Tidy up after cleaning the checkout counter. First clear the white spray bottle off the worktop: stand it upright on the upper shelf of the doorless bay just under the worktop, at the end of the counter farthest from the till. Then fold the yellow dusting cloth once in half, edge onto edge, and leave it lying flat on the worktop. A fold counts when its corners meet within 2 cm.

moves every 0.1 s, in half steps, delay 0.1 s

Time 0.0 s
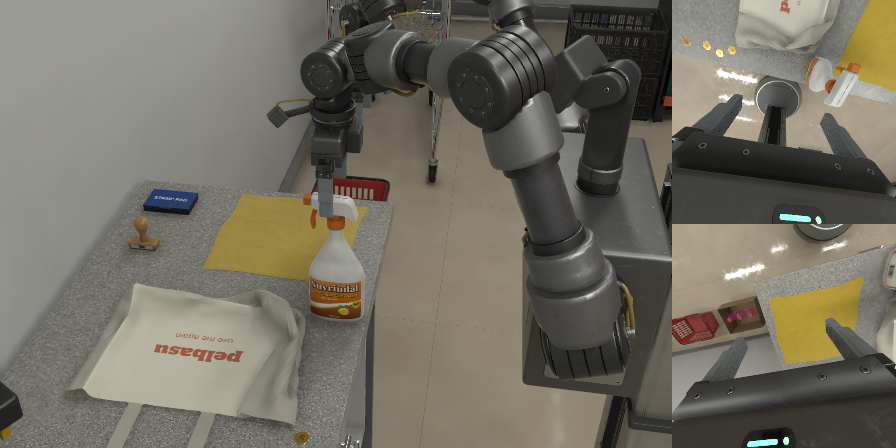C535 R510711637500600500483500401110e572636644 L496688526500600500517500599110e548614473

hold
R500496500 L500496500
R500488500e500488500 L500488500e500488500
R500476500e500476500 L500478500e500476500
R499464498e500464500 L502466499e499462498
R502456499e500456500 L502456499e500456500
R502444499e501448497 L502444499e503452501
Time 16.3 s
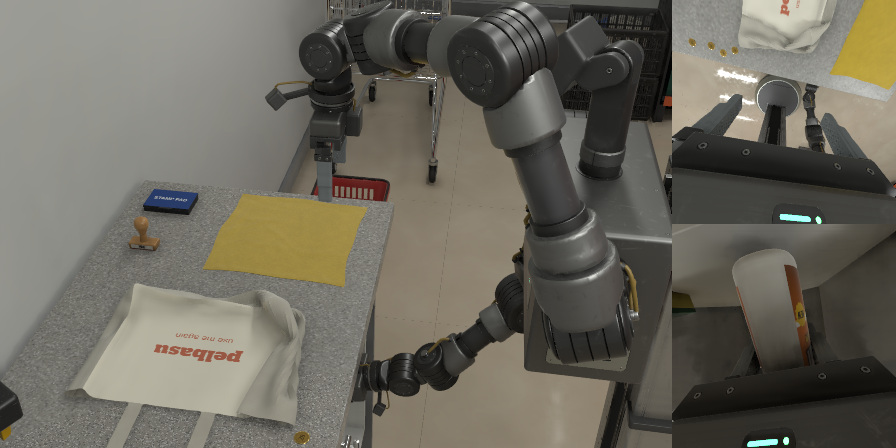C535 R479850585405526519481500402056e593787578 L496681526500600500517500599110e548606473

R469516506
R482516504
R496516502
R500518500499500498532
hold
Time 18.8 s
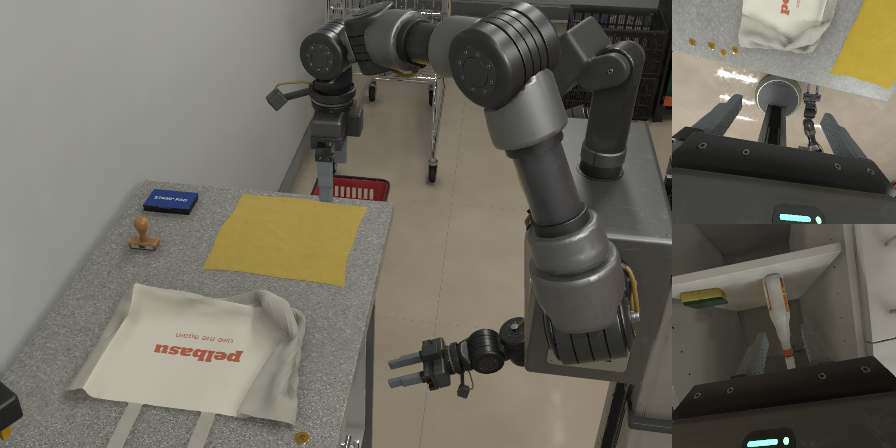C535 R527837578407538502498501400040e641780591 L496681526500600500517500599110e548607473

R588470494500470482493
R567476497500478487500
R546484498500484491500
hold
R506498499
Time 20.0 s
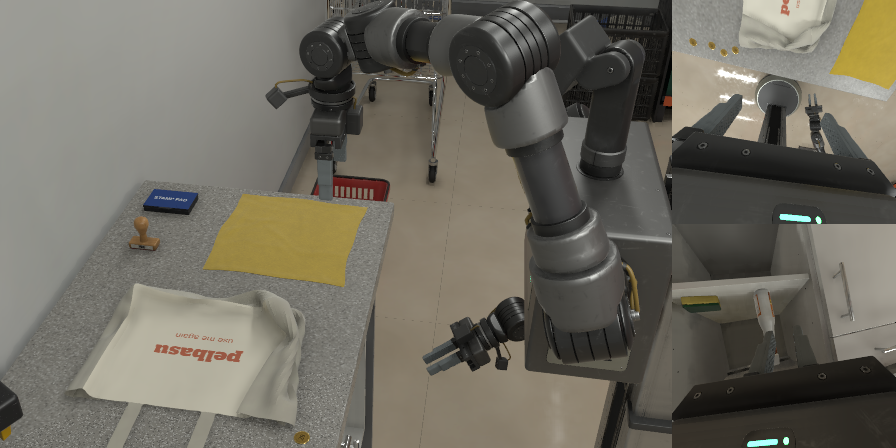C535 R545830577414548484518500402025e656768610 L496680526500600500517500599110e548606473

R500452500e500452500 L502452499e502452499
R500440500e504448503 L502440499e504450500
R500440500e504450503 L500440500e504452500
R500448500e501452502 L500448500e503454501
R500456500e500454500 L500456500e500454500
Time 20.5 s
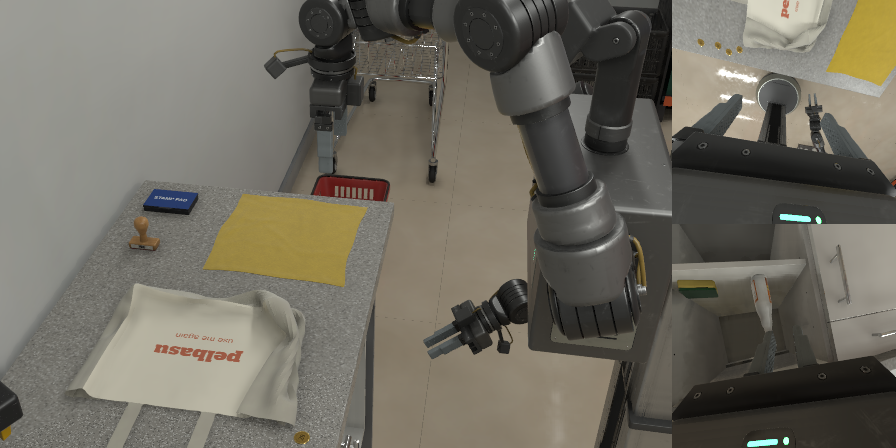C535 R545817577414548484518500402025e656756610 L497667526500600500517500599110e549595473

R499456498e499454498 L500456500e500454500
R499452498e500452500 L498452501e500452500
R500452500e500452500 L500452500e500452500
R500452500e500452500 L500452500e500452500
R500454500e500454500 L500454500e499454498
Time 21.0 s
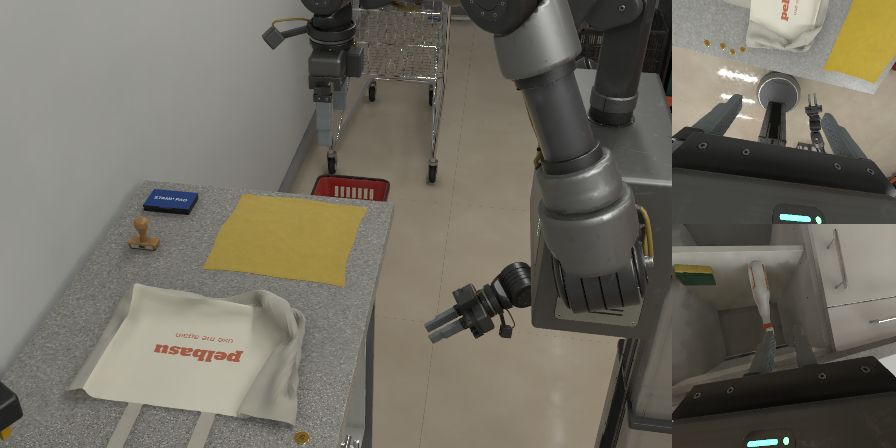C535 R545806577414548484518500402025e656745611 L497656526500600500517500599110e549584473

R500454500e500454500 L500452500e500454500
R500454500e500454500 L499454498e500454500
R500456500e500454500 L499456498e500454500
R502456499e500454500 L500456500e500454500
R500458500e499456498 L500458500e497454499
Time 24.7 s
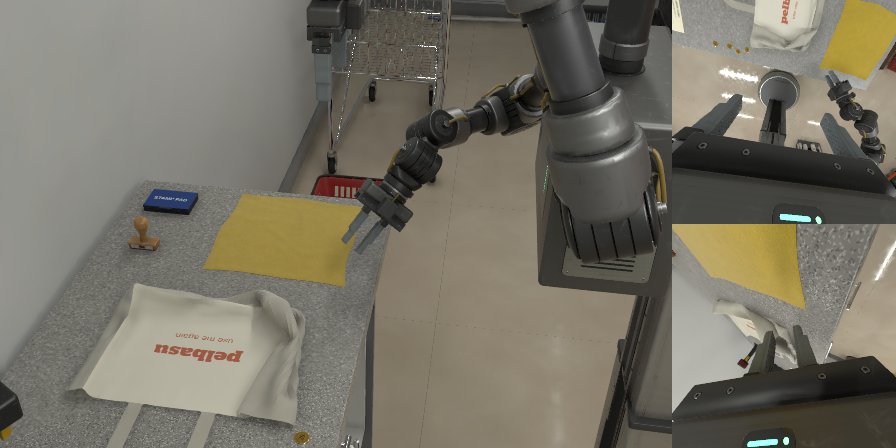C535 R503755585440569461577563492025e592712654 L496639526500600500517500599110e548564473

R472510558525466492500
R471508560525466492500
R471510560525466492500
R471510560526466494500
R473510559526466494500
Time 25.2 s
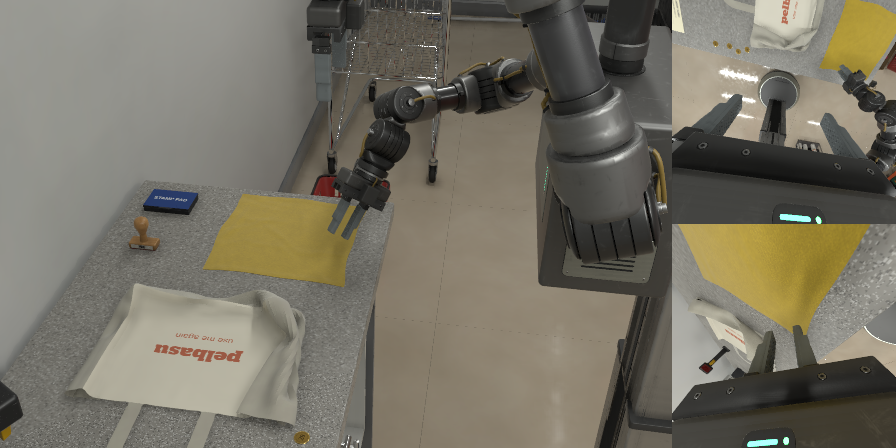C535 R496758599455581461578556527025e579703658 L496639526500600500517500599110e548564473

R472510562526466494500
R471510560525466492500
R471510560525466492500
R471508560525466492500
R472508562526466494500e440456491
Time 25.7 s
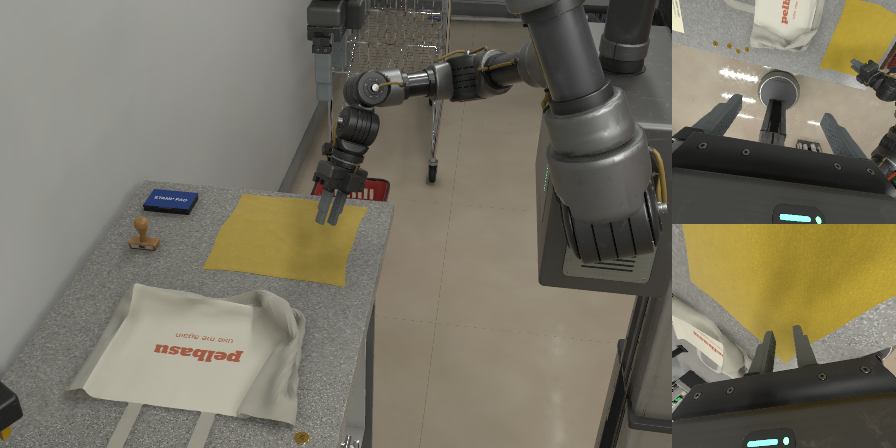C535 R489761614470590468568544559025e566696657 L496639526500600500517500599110e548564473

R470508563526466494500e440450491
R470508563526466494500e439446489
R470508563526466494500e440456480
R471506565526466494500
R471506565526468494500
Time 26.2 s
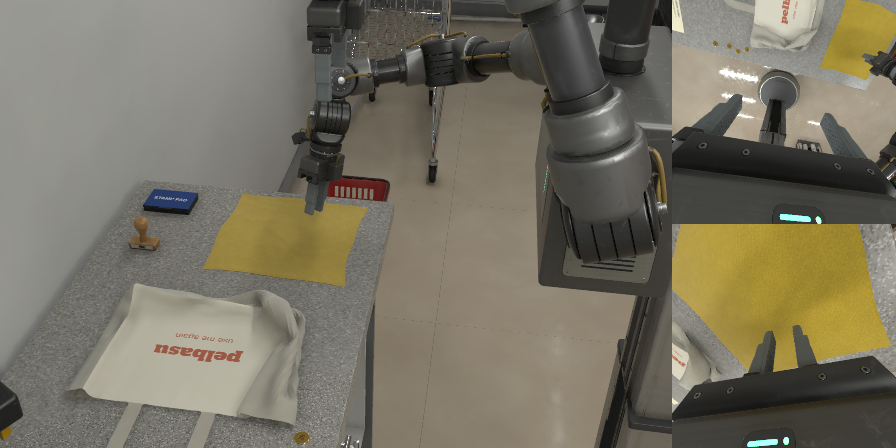C535 R482763629482597481549526583025e552685654 L496639526500600500517500599110e548565473

R470508563526468494500
R470508558524468495500
R472508553522472496500
R480504541518478496500
R486502527512486497500
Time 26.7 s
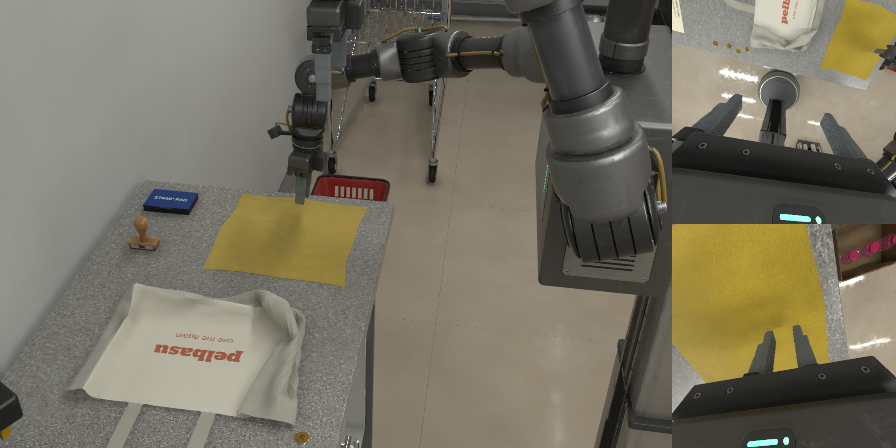C535 R475765644490599496525506597025e540679646 L496639526500600500517500599110e548564473

R493500514508492498500
hold
hold
hold
R501510502
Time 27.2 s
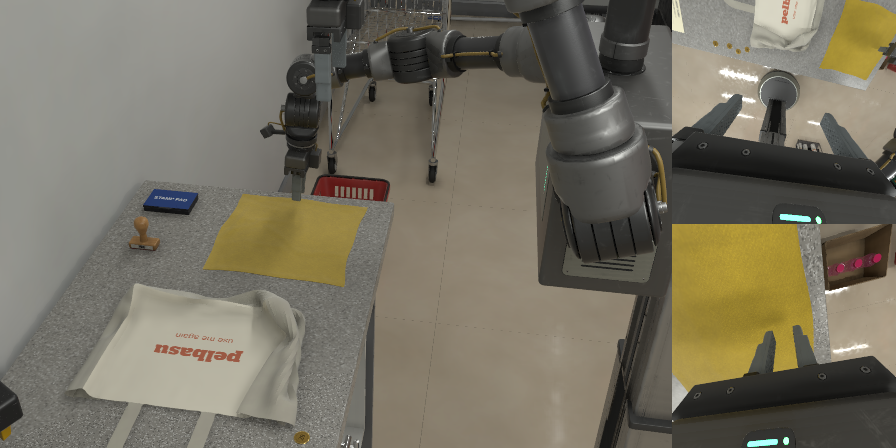C535 R473765647492600502519500598025e536678643 L496639526500600500517500599110e548564473

R501520506
R502534513
R501542515
R502542513
R502534508
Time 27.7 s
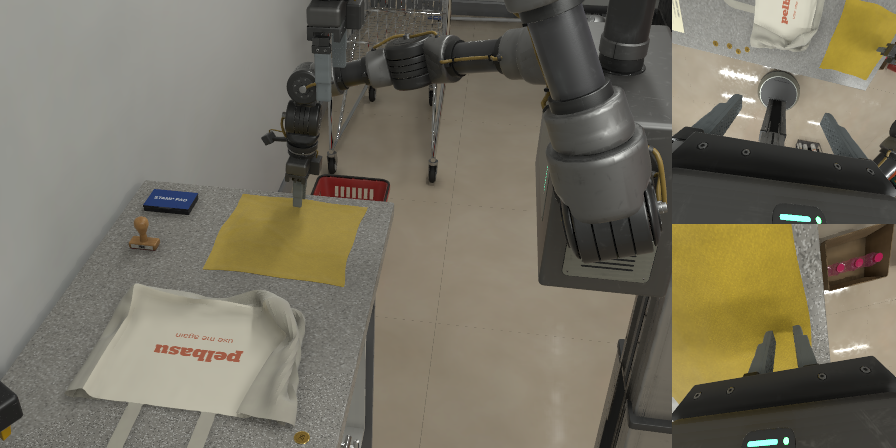C535 R474772650492600502519500598025e535680641 L496639526500600500517500599110e548564473

R500520504
R500512500500500500493
R499510498
R499512494500500500490
R498512492498500501490
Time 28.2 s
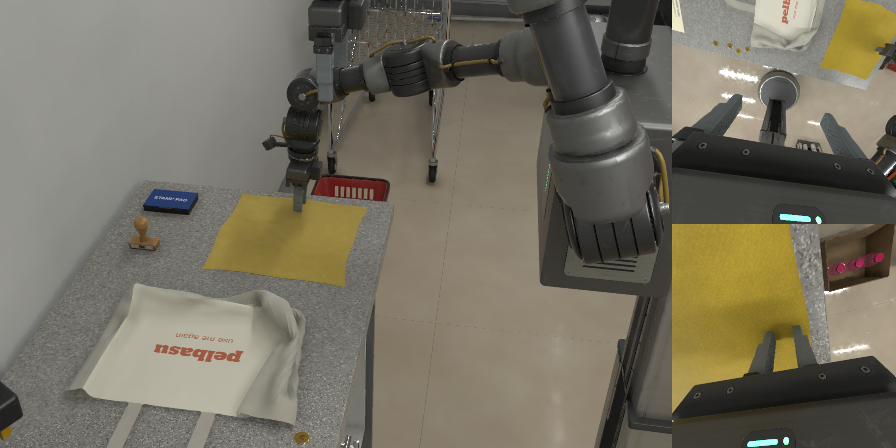C535 R474774650492600502519500598025e533682637 L497639525500600500517500599110e548564473

R499510489498500501490
R499510489
R498512487
R500512491499500498492
R501512493499500498492
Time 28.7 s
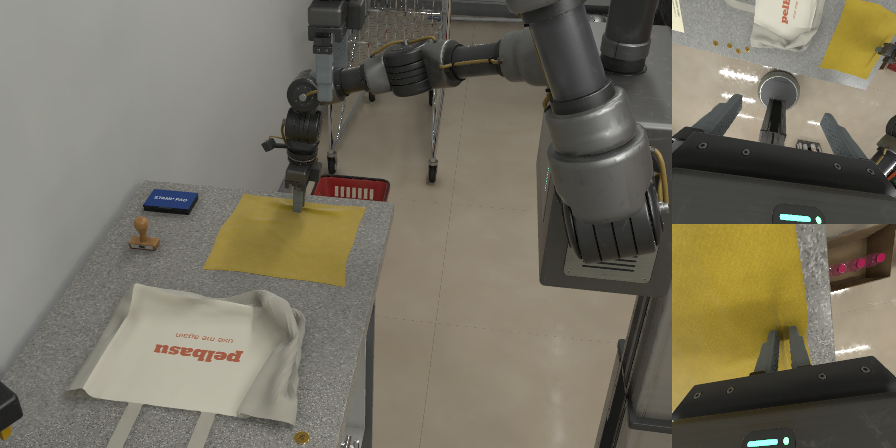C535 R473774648491600502519500598016e534682638 L497639526500600500517500599110e548564473

R501512497499500498492
hold
hold
R502510499500500500495
hold
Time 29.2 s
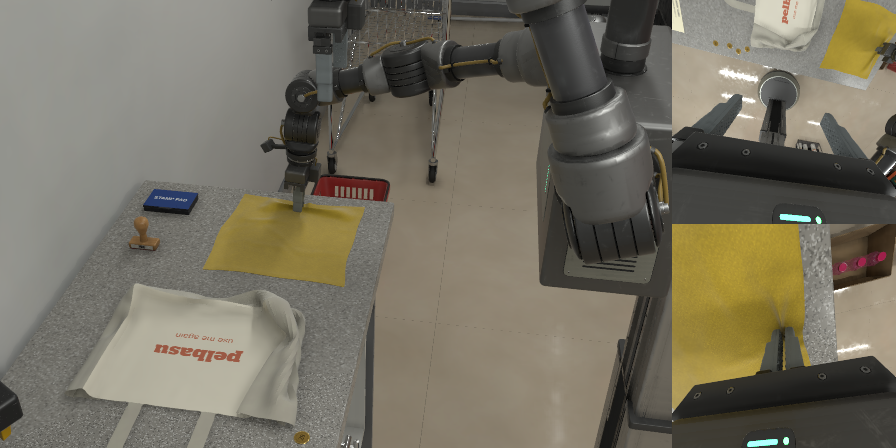C535 R473774648492600502519500598002e533682637 L497639525500600500517500599110e548564473

hold
hold
hold
R501500497498500501500
R499488494499500503500
R497464484500500504500
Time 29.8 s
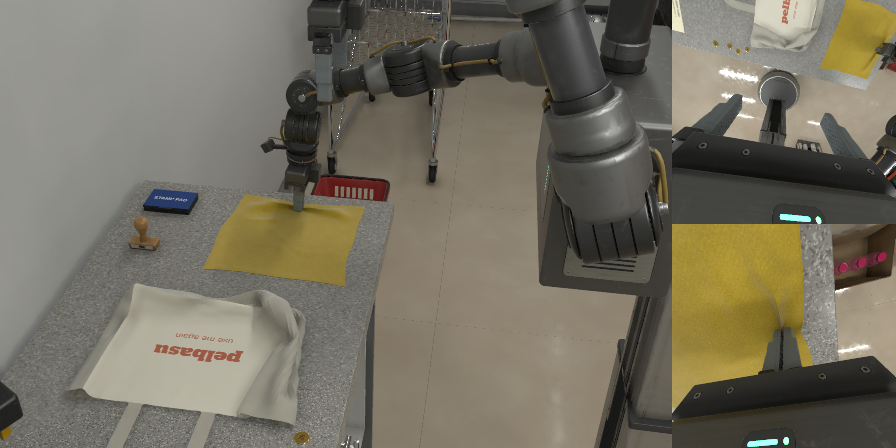C535 R473774647491600502519500598002e534682638 L497639526500600500517500599110e548564473

R493444470500500509500
R489436454499500512500
R486440438500500513500
R483452426499500516500
R483470422500500518500
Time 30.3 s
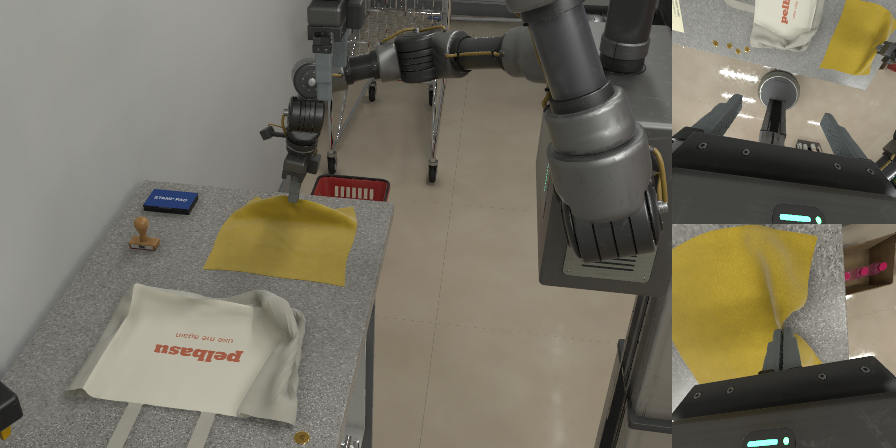C535 R471762638483598502519501598002e540679646 L497639526500600500517500599110e548564473

R483488417501502520500
R485504417501502520500
R486522420499500521500
R488538428500500518500
R490552441500500513500
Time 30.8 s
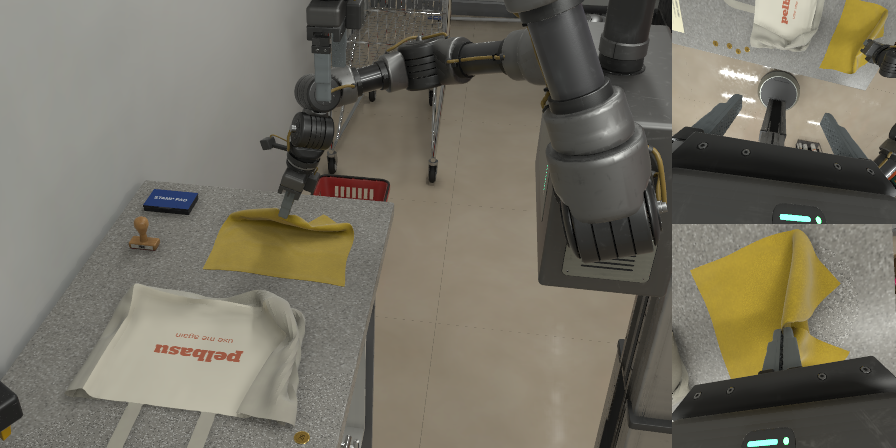C535 R467762619468595502519504598002e542683646 L496639526500600500517500599110e548564473

R491558453501500511500
R494552469
R496538482499500503522
R499518494
hold
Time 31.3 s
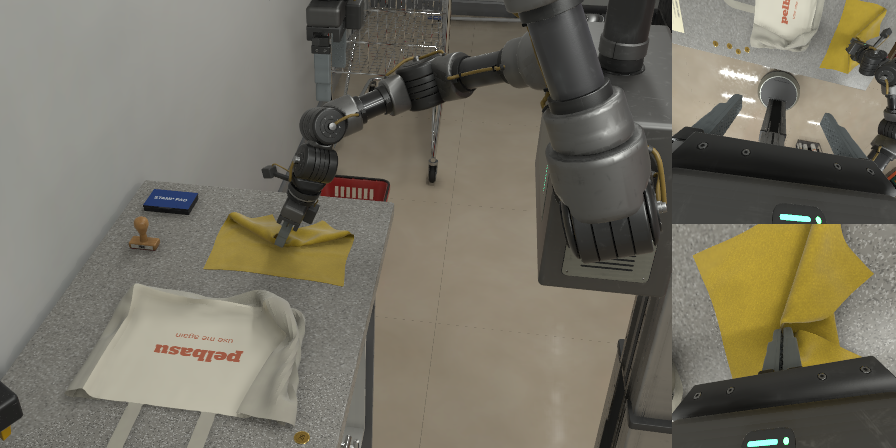C535 R465773610462593503519505598009e542692641 L496639526500600500517500599110e548564473

hold
R500498500500500500507
R500488500
R501474502500500500513
R506456508
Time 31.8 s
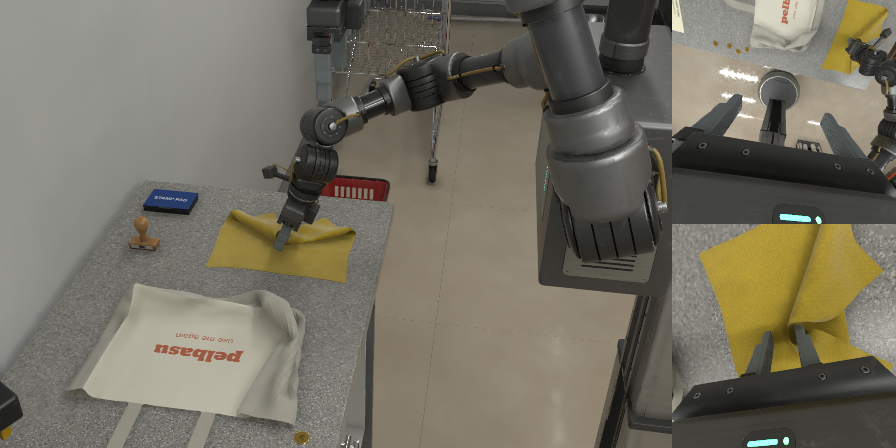C535 R465772610462592503519505598038e542692641 L496639526500600500517500599110e548564473

R514446520499500498500
R535456545499498494500
R552474568499498489500
R565490586498498487500
R565496586498498487500
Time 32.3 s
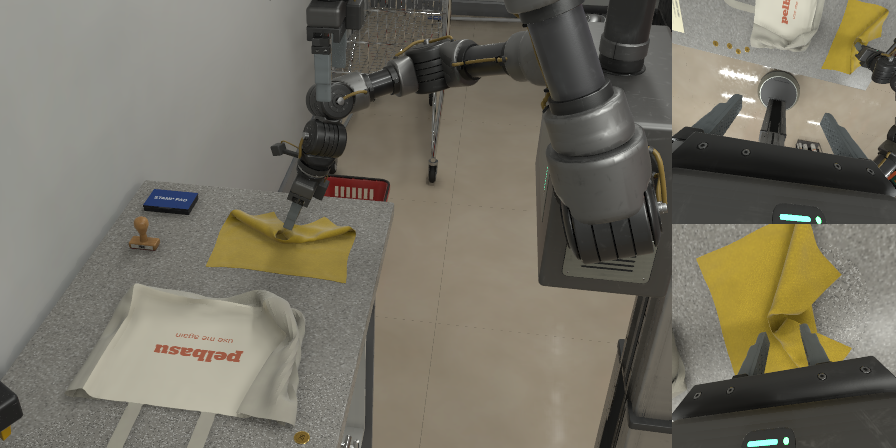C535 R472763620466594502519505598044e546686649 L496639526500600500517500599110e548564473

R557498573499498489500
R541498549501498493500
R521498525500498496500
hold
hold
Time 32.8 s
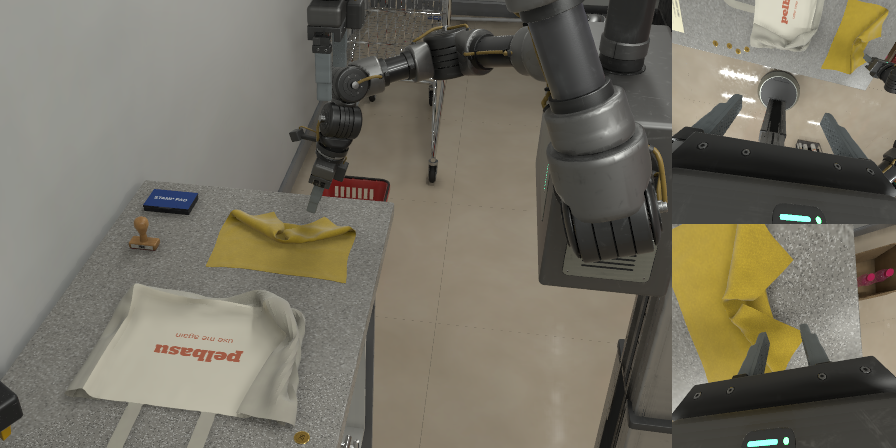C535 R483762633472596501517504598044e556683658 L497639526500600500517500599110e548564473

hold
hold
R505510506500506500500
R510522515500514500500
R515538526500522500500
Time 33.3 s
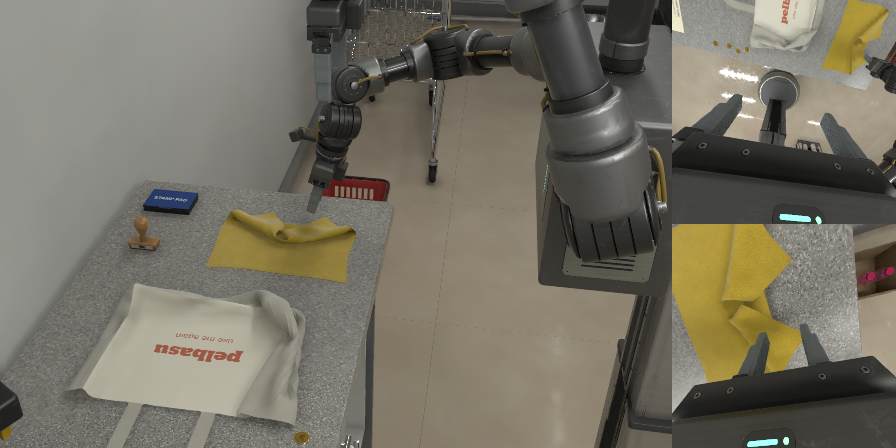C535 R483763634472596502519504598044e556683658 L496639526500600500517500599110e548564473

R517546532501528502500
R517548532503526501500
R514542524502522499500
R506528513500512500500
R502516504500504500492
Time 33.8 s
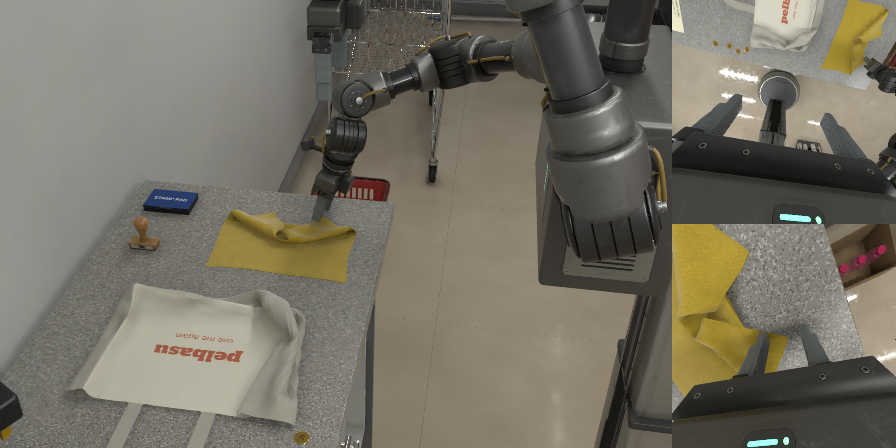C535 R487773640473596507538503592044e559687657 L496639526500600500517500599110e548564473

R498506496
R497504493500500500484
R494504487
R494504487500500500491
R494504487
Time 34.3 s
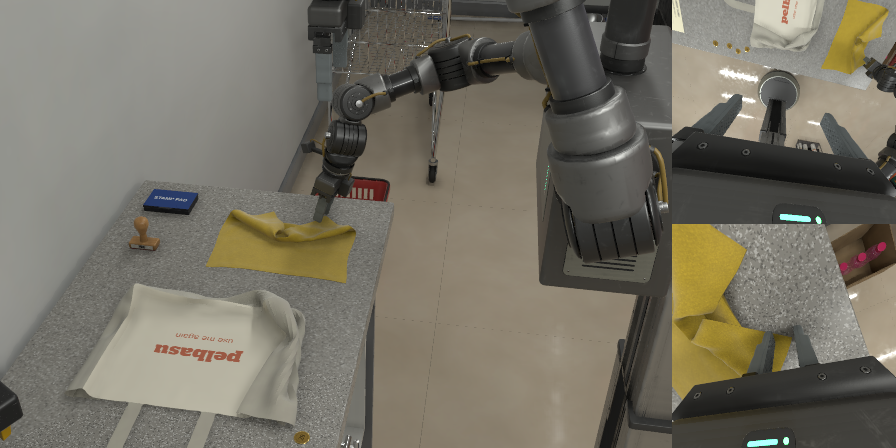C535 R486774639473596508539504592021e559688657 L497639526500600500517500599110e548564473

R497504488500500500492
R497504488 L500500500
R498504490500498500495
R496504491500498500495
R496504491
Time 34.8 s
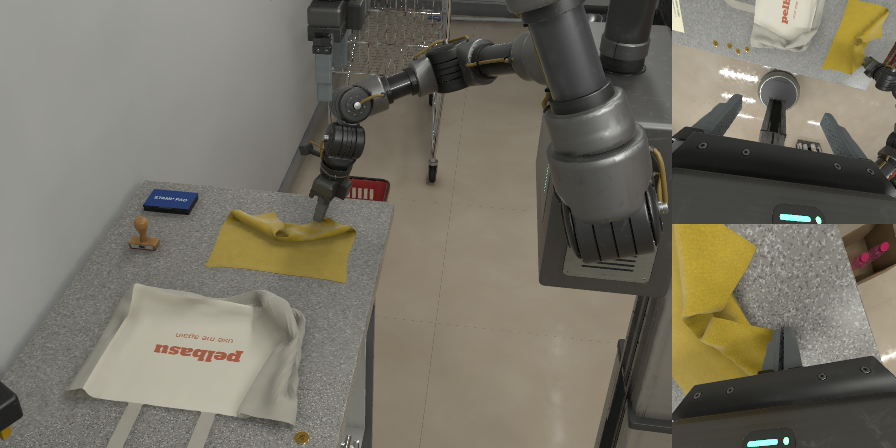C535 R485774637472596508539504592003e558689656 L497639526500600500517500599110e548564473

hold
hold
hold
R498488492500496500500
R496470487498492501500
R492442475499484503500
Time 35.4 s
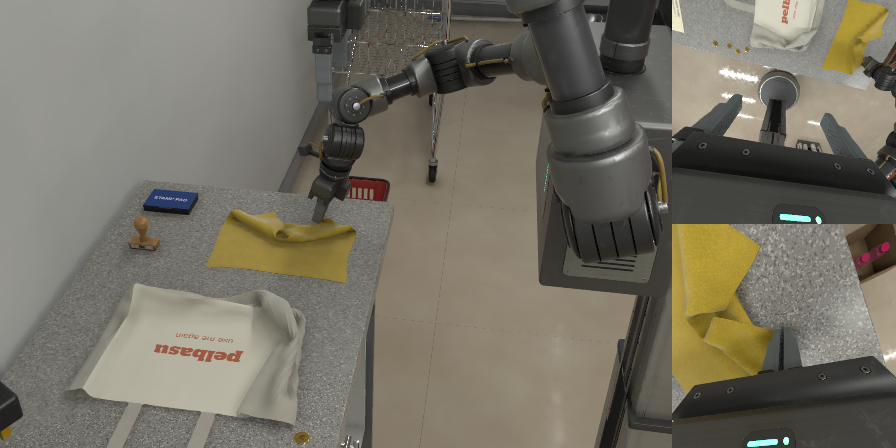C535 R485774635472596507538504592002e557689655 L497639526500600500517500599110e548564473

R493422466497478504500
R496412449496472506500
R500416436496470506500
R504426420497466508500
R505434413497464508500
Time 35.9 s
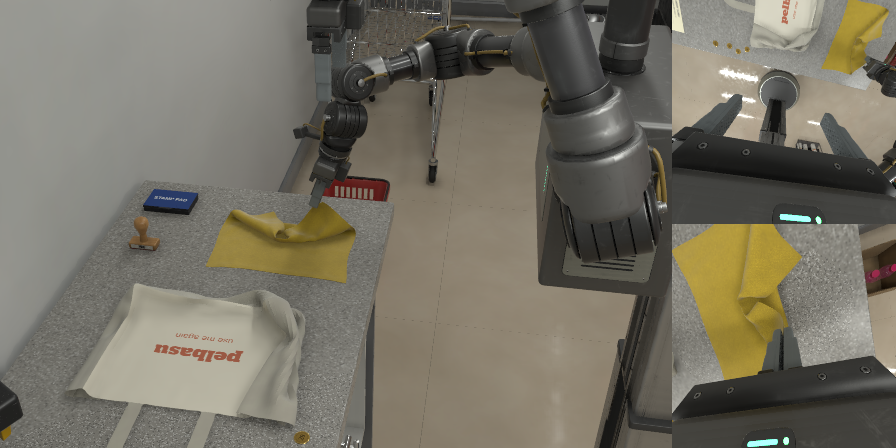C535 R483757626468595500520507598002e556682658 L496639526500600500517500599110e548564473

R506448406494464507500
R507462399494464507500
R511484397494464507500
R515506402496466506500
R521534408496468506500e491532482
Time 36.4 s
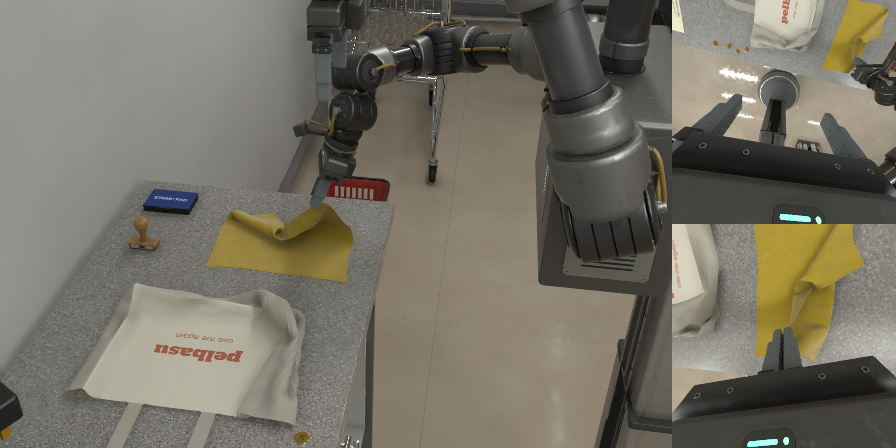C535 R485745604463592487491510599002e552680656 L496639526500600500517500599110e548564473

R525554417496470506500e500542482
R533570434496474506500e513550485
R533576449497480504500
R531566467497490504500
R522550481
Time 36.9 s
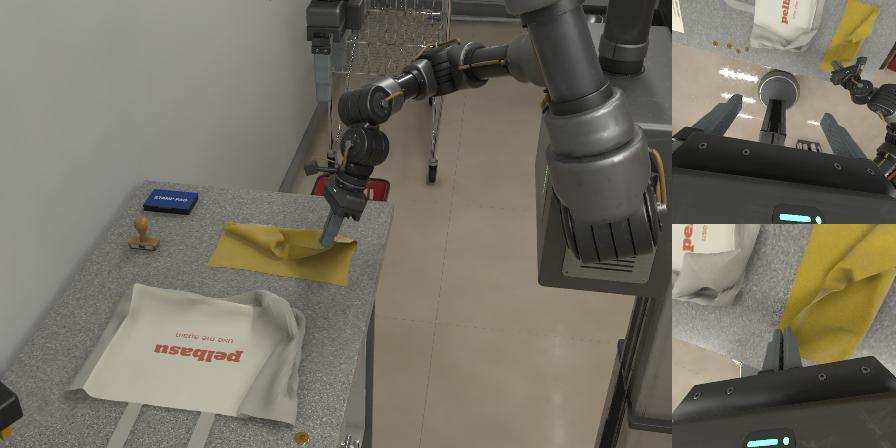C535 R491758585464590476468511594002e552690652 L496639526500600500517500599110e548565473

R512526492
R505510496500500500500
hold
R500500500
hold
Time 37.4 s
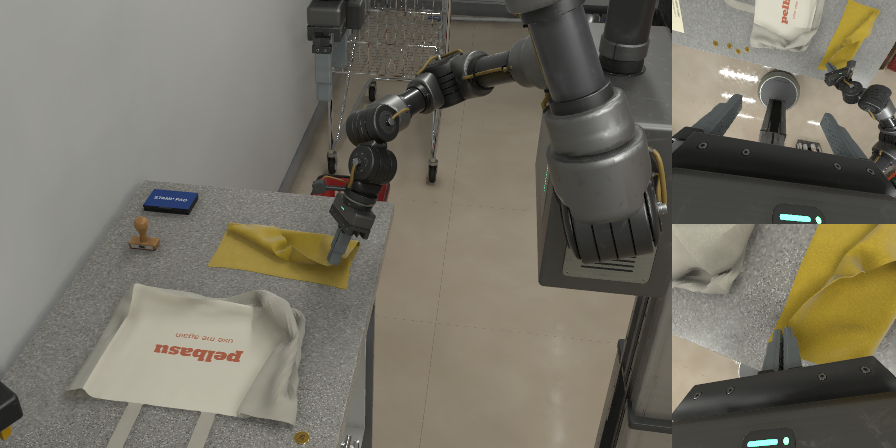C535 R494765583463590475466512593002e555695651 L496639526500600500517500599110e548565473

hold
hold
hold
hold
R502508495
R503518492500498500500
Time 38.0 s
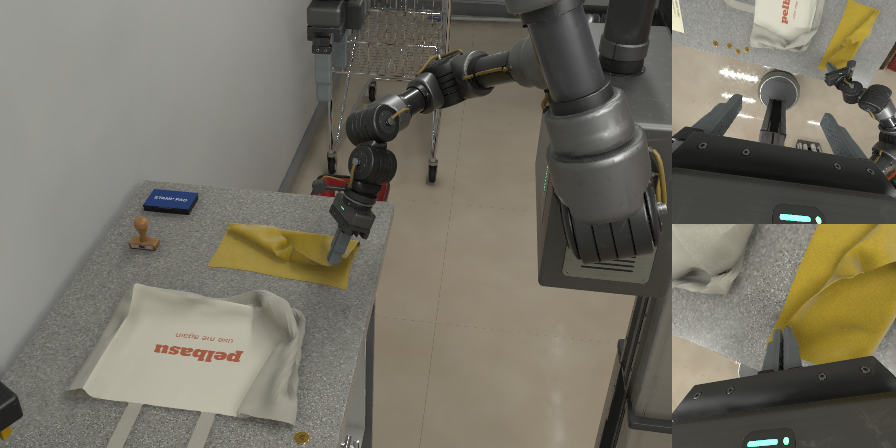C535 R494765583463590475466512593002e555695651 L496639526500600500517500599110e548565473

R505532491
R503536492
R504532494501500502500
R502520495499500503522
hold
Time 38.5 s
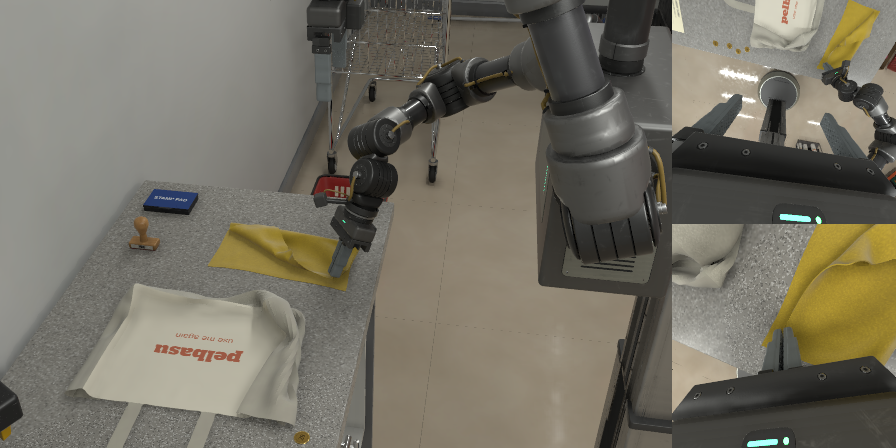C535 R495771581463589475465511593002e556699649 L496639526500600500517500599110e548565473

R499498498500500500527
R501484497
R503472496500500500513
R500458500500504500500
R492448511502508499500
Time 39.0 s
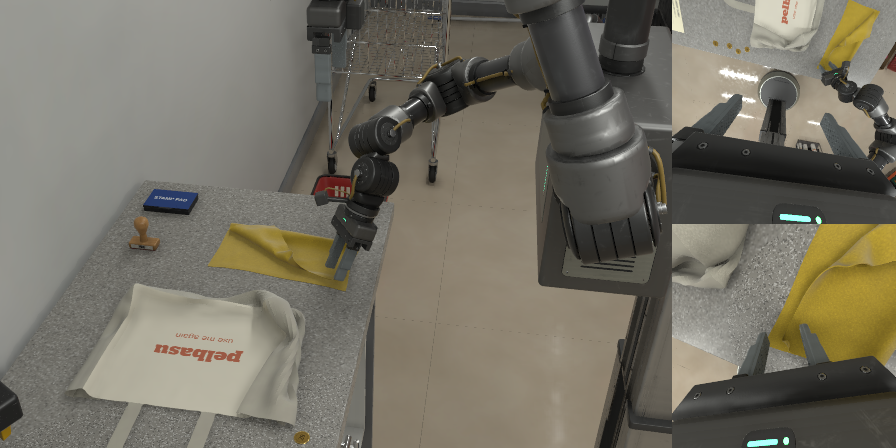C535 R495769580463589475465512593044e556699649 L496639526500600500517500599110e548565473

R470458539504516498500
R450476566503526496500
R435490586503532496500
R429494593504536498500
R429498598505536497500
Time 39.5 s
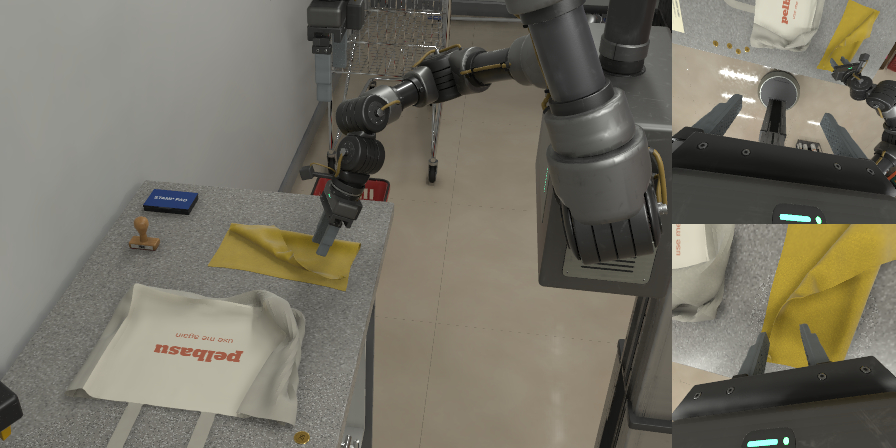C535 R485762593461590484483510598044e553692651 L496639526500600500517500599110e548565473

R429496598505536497500
R429496598505536497500
R428496596505538497500
R430498595505538497500
R433496592505536497500
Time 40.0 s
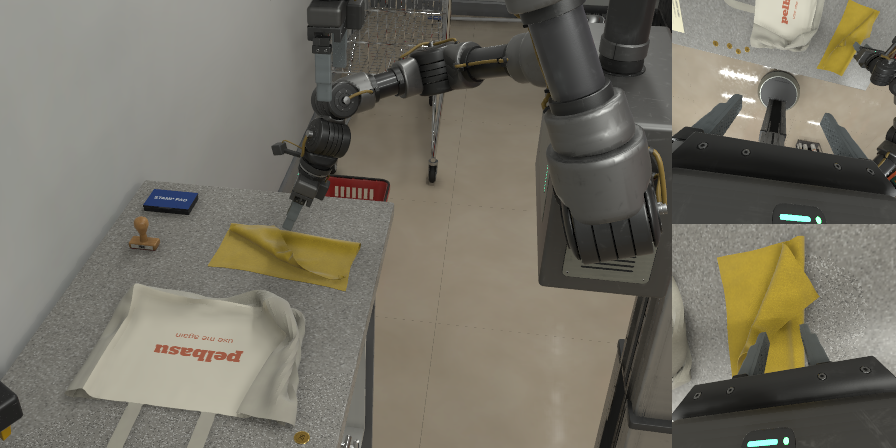C535 R468761617460592499514507599044e549688650 L497639526500600500517500599110e548565473

R448498576505528497500
R460496555504520498500
R481498529
R492498511503504501500
R500500500
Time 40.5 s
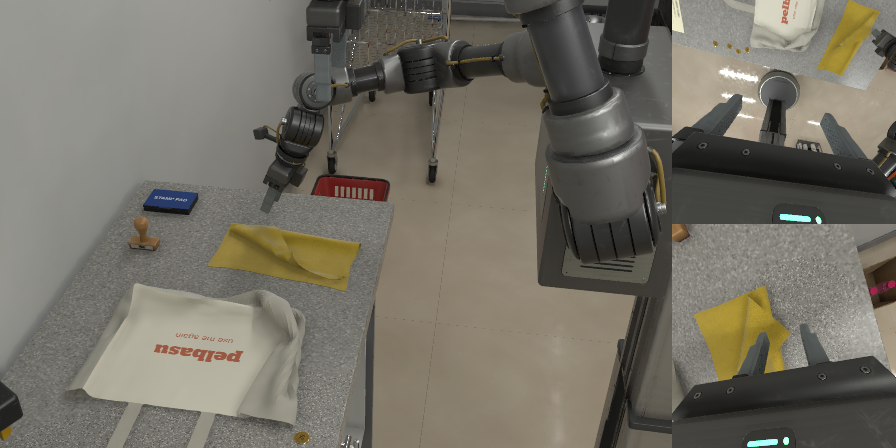C535 R458761631463592508531504595044e541685645 L496639526500600500517500599110e548565473

hold
hold
R500512500496500495489
R500526500491500491500
R500542500485500483500
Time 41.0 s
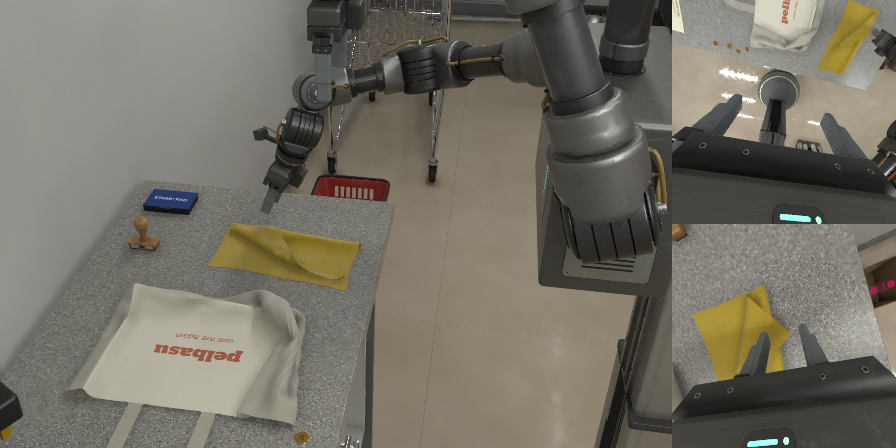C535 R458762631464593508531504595034e541685645 L497639526500600500517500599110e548565473

R499552498481500478500
R499552498482500480500
R498542496487500486500
R499526498
R502514499498500496495
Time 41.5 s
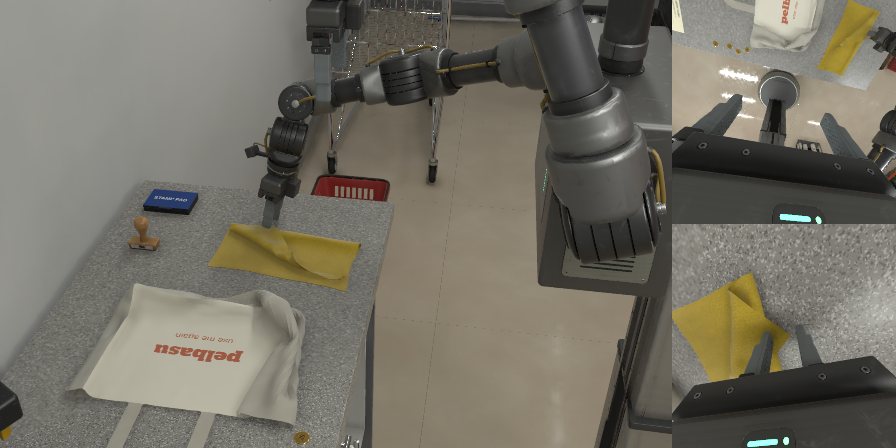C535 R458773631477597495532512594033e532686634 L496639526500600500517500599110e548565473

R502506499
R500504496500500500486
R498504492
R497502488500500500491
R496502487
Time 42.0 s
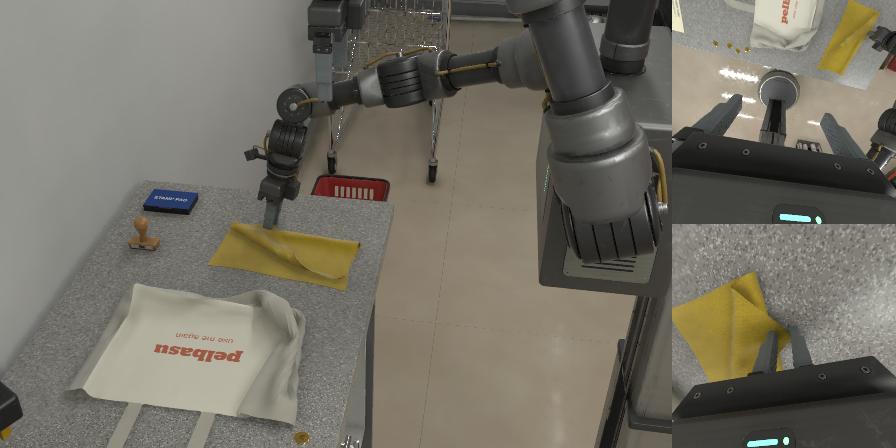C535 R458774630478597495532512594012e531686631 L497639526500600500517500599110e548565473

R496502487500500500495
R497502488500500500495
R498502492
R497502495
hold
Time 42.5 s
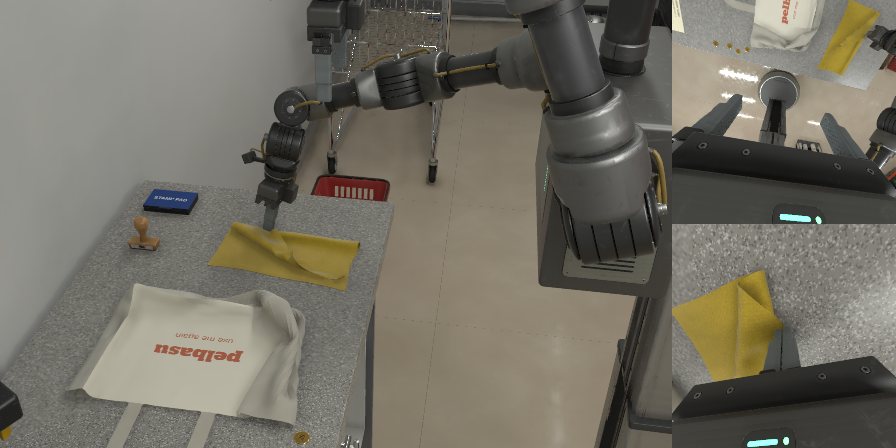C535 R457774627478597495532512594000e530686630 L496639526500600500517500599110e548565473

hold
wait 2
R500492500
R501482502500500500524
R502468508
R505460515500500500539
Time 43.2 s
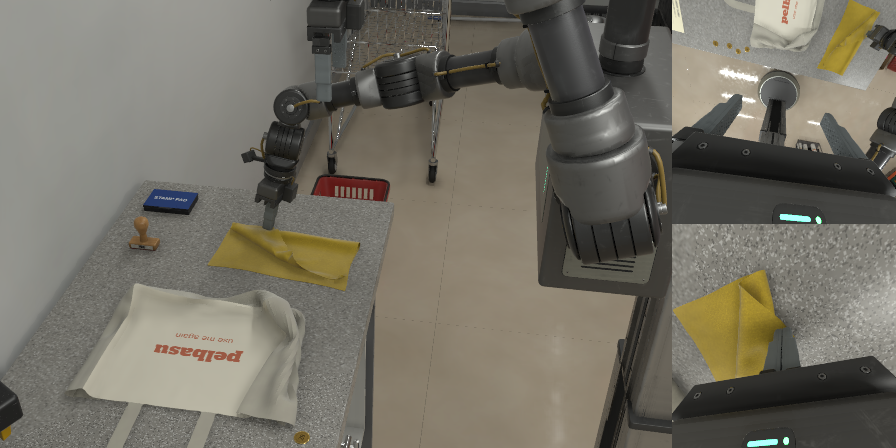C535 R457773627478597495532512594001e530686630 L496639526500600500517500599110e548565473

R506462517
R507472514
R504486509
hold
hold
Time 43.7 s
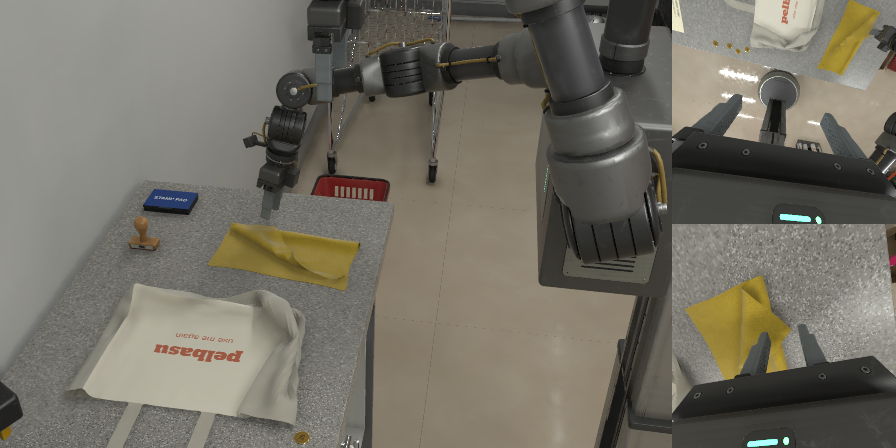C535 R458766630478597495532512594040e532683635 L497639526500600500517500599110e548565473

hold
hold
R500508500504500500500
R501518502508500498500
R501530502510500498500
